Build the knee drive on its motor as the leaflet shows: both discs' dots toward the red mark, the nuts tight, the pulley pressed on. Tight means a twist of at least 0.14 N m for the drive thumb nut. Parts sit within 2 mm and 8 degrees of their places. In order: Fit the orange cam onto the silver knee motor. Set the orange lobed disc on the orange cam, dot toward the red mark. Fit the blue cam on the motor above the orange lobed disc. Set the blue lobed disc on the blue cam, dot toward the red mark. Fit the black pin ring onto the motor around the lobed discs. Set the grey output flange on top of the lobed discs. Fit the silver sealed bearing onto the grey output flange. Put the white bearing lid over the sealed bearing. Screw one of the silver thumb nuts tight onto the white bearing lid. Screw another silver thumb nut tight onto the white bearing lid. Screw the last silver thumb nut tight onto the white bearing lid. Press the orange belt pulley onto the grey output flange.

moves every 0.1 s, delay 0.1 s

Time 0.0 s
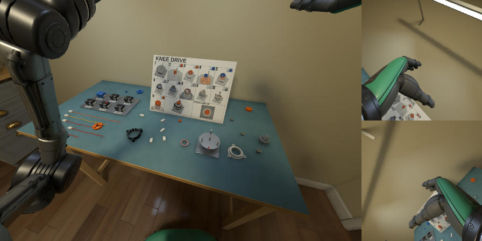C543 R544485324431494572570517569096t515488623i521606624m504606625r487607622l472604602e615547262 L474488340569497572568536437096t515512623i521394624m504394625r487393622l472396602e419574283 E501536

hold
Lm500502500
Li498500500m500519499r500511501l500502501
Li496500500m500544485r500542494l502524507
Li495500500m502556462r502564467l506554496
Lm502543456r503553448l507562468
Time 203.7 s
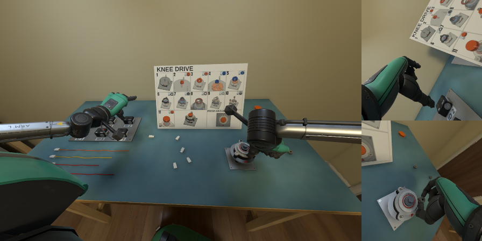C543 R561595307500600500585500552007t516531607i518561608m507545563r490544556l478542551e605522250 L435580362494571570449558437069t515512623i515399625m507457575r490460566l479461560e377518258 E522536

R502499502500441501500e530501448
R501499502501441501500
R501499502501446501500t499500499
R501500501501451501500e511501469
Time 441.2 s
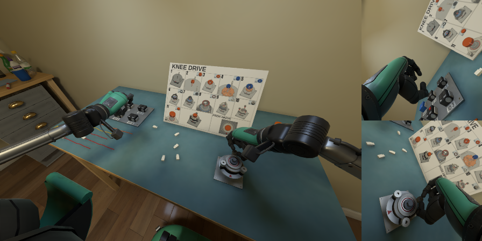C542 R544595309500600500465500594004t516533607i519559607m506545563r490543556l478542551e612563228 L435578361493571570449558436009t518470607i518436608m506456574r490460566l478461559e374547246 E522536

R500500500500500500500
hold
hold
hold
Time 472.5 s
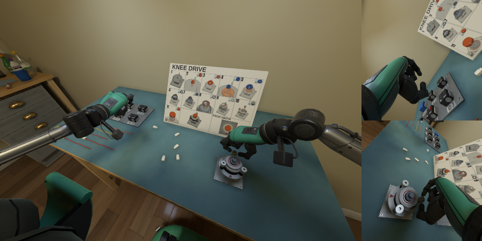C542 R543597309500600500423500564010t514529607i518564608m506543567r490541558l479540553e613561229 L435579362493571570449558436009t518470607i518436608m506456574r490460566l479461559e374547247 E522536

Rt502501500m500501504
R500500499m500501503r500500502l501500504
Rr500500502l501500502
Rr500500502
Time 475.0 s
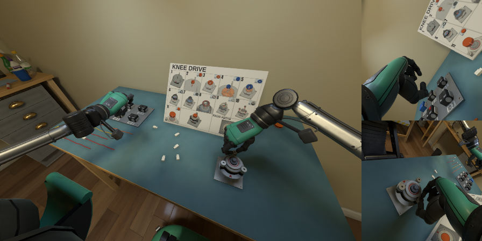C542 R542596310500600500401500484003t517533607i518559609m507544568r490540560l479540555e604560245 L435578362493571570449558436009t518470607i518436608m506456574r490460566l479461559e374547247 E522536

R501502499500523500500t502517491m500500497r500501497l500501498
R501502500500523500500
R501502500500524500500
R501502500500524500500t506516491m500501498r499501499l500501499
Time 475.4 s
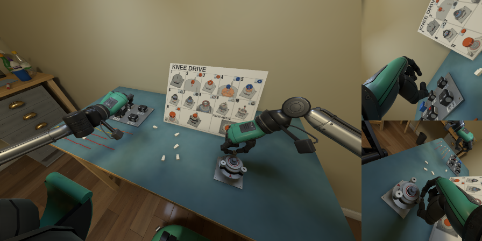C542 R542596310500600500401500516003t514533607i520559609m507544565r490541557l479540552e608561239 L435578362493571570449558437009t518470607i518436608m506456574r490460566l479461559e374547247 E522536

R501502500500524500500
R501502500500524500500
R501502499500524500500t508516491r500502499l500501499e507496487
R500502499500519500500
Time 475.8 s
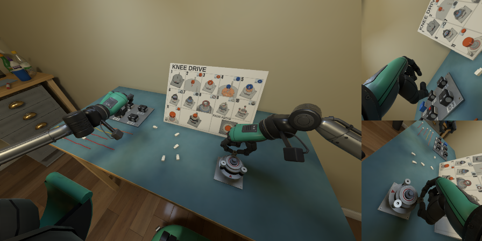C542 R543596310500600500414500552003t513534606i520559608m507545563r490542556l478541552e611561232 L435579362493571570449558436009t518470607i518436608m506456574r490460566l479461559e374547247 E522536

R500502499500510500500
hold
hold
R499502498500497500500t508512494i501487492
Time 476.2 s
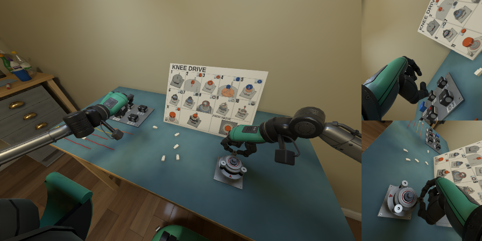C542 R543596310500600500422500562003t512534606i520559608m507545563r490543556l478542551e613560230 L435579362493571570449558436009t518470607i518436608m506456574r490460566l479461559e374547247 E522536

R499502498500495500500t503504498i500495498
R499503498500495500500t500499500i499500500
Rt499498500i499501500
Ri500502500
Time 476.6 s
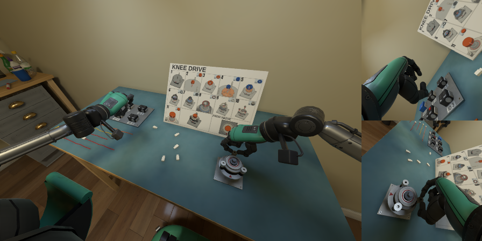C542 R543596310500600500418500558003t513534606i521559608m507545563r490543556l478542551e612560230 L435579362493571570449558436009t518470607i518436608m506456574r490460566l479461559e374547247 E522536

R500501499500499500500t500497501i500503500
Rt500496500i500504500
Ri500503500
Rt502499500i499502500m500499504r500498504l500498503
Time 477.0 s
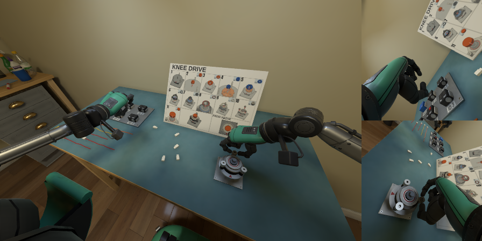C542 R543597309500600500417500557008t512530607i520562609m507545563r490543556l478542551e613560230 L435579362493571570449558436009t518470607i518436608m506456574r490460566l479461559e374547247 E522536

Rt504501500i498501499m500498507r500499504l500499503
R499499500500497500500t505502500i497500499m500499511r500498510l501497508
R499499500499479500500m500500506r500499505l501499504
R499499501499458500500m500501505
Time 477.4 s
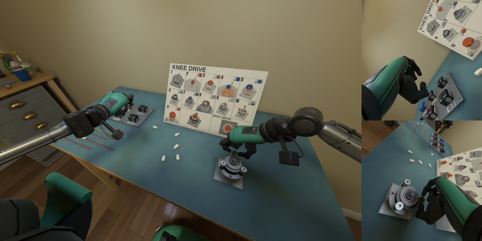C542 R543596309500600500417500555009t516529606i519564608m507543570r490541561l478540554e612560231 L435579362493571570449558436009t518470607i518436608m506456574r490460566l479461559e374547247 E522536

R498499502500448500500r500500502l500500502
R498499501500450501500t500502500i500497500
R499498500500468501500t500504500i500495500
Rt500504500
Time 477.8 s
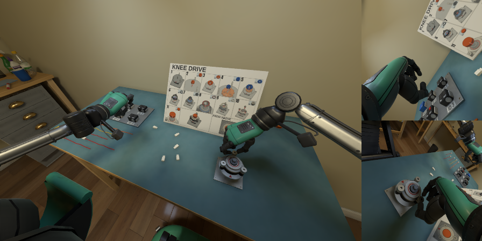C542 R542596310500600500401500486008t517531606i518563608m507544574r490541566l478539559e605561243 L435579362493571570449558436009t518470607i518436608m506456574r490460566l479461559e374547246 E522536

R500499499499498500500t500499500i501495500
Rt500501499i500497499
Rt501508495i501492495m500500497r500500498l501500498
Rt502515492i503488492r500500497
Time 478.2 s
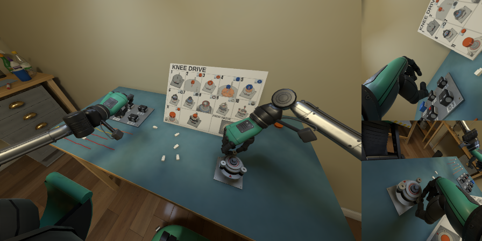C542 R542596310499600500402499482006t517531607i518559608m507544574r490541566l478539559e604561246 L435579362493571570449558436009t518470607i518436608m506456574r490460566l479461559e374547247 E522536

Rt502516492i503487492m500500497l501501497
Rt502517492i503485492m500500497r500500497
Ri500485491m500500497r500500497l501500498
R500501499501501500500m500500497l500500498
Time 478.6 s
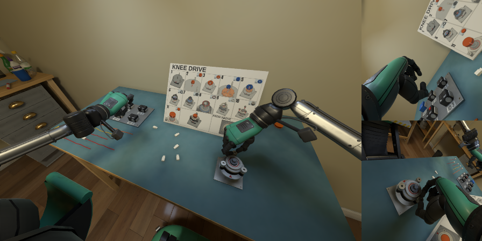C542 R542596310500600499402500482004t517533606i519559608m507544570r490541562l479540556e604561246 L435579362493571570449558436009t518470607i518436608m506456574r490460566l479461559e374547247 E522536

R500501500500509499500t503517491m500500497r500500497l500500498
R500502499500518499500
R501502498500523500500m500500497r500501497l500501498e513499483
R501502499500524500500
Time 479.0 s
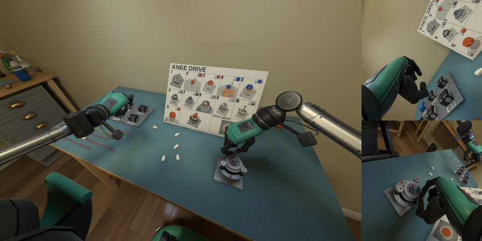C542 R542596310500600500400500499003t517533607i521559608m507544567r490541559l479540554e605561243 L435579362493571570449558436009t518470607i518436608m506456574r490460566l479461559e374547247 E522536

R500502499500524500500i500484490m500500497r500501498l500501498
R500502499500524500500
R500502500500524500500t507516491m500501498r499501498
R501502500500524500500
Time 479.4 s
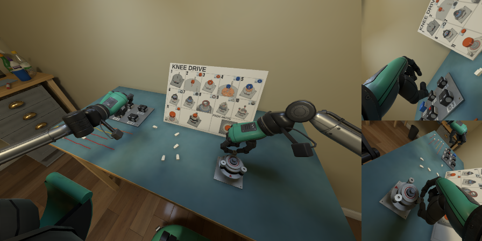C542 R542595310500600500406500533003t513533607i521559608m507544564r490542557l478541552e610560236 L435578362493571570449558436009t518470607i518436608m506456574r490460566l479461559e374547247 E522536

R500502499500524500500
R500502499500522500500t509517490r500501499l500501499
R500502498500514500500
R499502498500506500500
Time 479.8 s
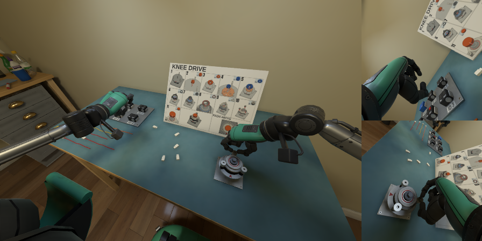C542 R543595310500600500420500560003t513534606i520559608m507545563r490543556l478542551e613560231 L435578362493571570449558436009t518470607i518436608m506456574r490460566l479461559e374547247 E522536

hold
hold
R499503497500498500500t508513493i500487492
R498504497500495500500t503504498i500496498
R498504496499495500500t499499500i499500500
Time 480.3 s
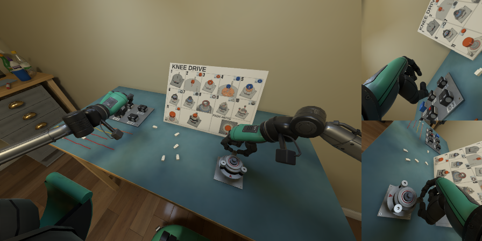C542 R543595310500600501421500561003t513534607i522559608m507545563r490543556l478542551e613560230 L435578362493571570449558436009t518470607i518436608m506456574r490460566l479461559e374547246 E522536

R497504495499496500500t498498500i497502500
R498503497t500497500i499502500
Rt501497501i500503500
R500500500t500496501i499503500
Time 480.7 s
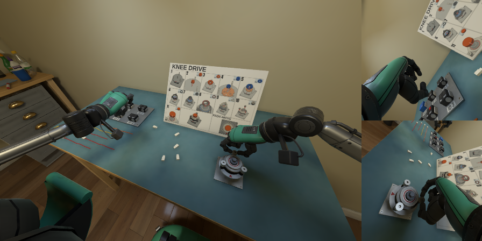C542 R542596309500600500418500557006t512532606i521560608m507545563r490543556l478542551e613560231 L435578362493571570449558436009t518470607i518436608m506456574r490460566l479461559e374547247 E522536

Rt500497500
Rt501499500i499502500m500499503r500499502l500499501
Rt503501500i498501500m500499506r500497503l501497503
R500500500500497500500t505502500m500499511r500498510l501497509
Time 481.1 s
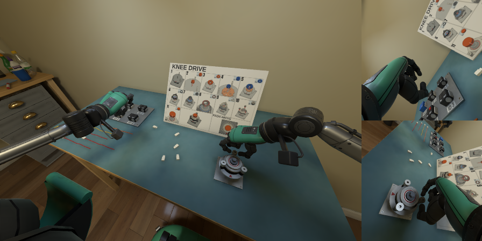C542 R542596309500600500418500557011t512528607i520563608m507545563r490543556l478542551e613560230 L435578362493571570449558436009t518470607i518436608m506456574r490460566l479461559e374547247 E522536

R500499501500478500500i498500500m500500506r500499506l501498506
R500498502500458500500m499500505r500500504
R499498502500449500500r500500502l500500502
R498498501500450501500t500502500i500497500r500500503e478497536
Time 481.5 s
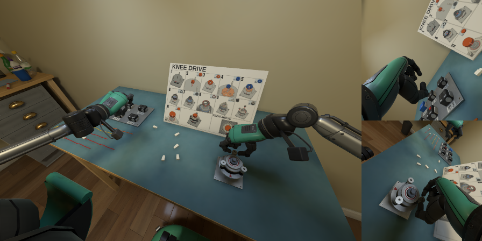C542 R542596309501600500404501529009t517530607i518564608m507544572r490540564l479539558e610560236 L435578362493571570449558436009t518470607i518436608m506456574r490460566l479461559e374547247 E522536

R498499500499468501500t500505500i500494500m500500501r500500502
R499499500499488500500
Rt501499499i501494499
Rt501501498i501497498
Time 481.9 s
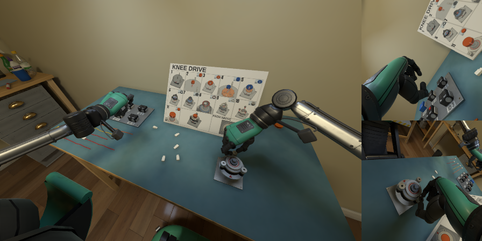C542 R542596310500600500402500482004t517532607i518560609m506543574r490540566l479539560e604560245 L435579362493571570449558436009t518470607i518436608m506456574r490460566l479461559e375548247 E522536

R500500500500500500500t502508495i502491494m500500498r500500498l500501498
Rt502515493i503487491m500500497r500500497l501500497
Rt502516492i503486491m500500497l501501497
Rt501516492i502484491m500500497r500500497l501501497
